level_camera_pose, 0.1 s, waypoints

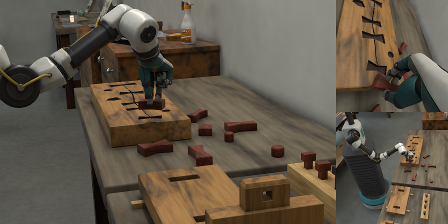R -56 317 1411, 0 100 0, 30 0 95, 15, tips 15 30 124, 24 59 126, 6 61 125, -10 43 56, -22 42 51. Base. Camera 443, -1 24 97, 100 5 0
R486579603500600500530500595015t500500500i500500500m500500500r500500500l500500500 B500500500

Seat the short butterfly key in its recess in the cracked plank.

R484581615500600500507500600000t501509498i499496499m500496499 B500501501
